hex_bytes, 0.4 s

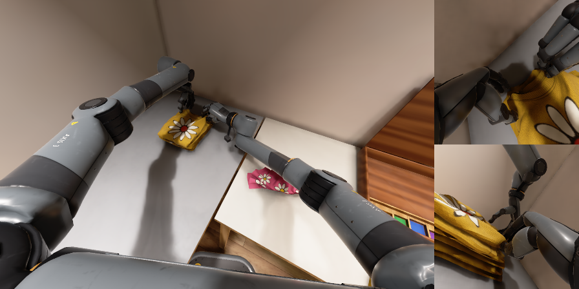R -53 521 588, -55 70 45, -54 -71 44, 1, tips 17 39 123, 24 56 125, 6 57 125, -13 51 121. L -156 515 648, -19 95 -23, -42 -29 -86, 56, tips 17 -11 124, 27 -83 125, 6 -83 124, -16 -83 121. Base. Camera 1372, 0 78 63, 100 0 0

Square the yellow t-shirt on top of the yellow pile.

800800800800800800FFF80080080080080080080080080080080080082782F8108008008007967FF7AB8008008228008008117FC80F84F800800800800
